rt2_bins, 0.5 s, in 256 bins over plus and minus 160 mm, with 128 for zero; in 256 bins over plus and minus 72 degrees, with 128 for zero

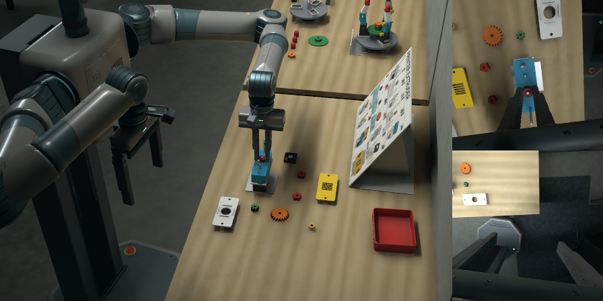R 396 -300 363, 0 0 -100, 0 -100 0, 128. L 507 167 104, 0 0 -100, -98 -19 1, 21. Base. Camera 1051 -1222 1333, -34 70 -63, 92 40 -5

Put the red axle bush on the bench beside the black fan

0 128 128 128 128 128 128 0 126 138 176 128 128 128 236 128 128 128
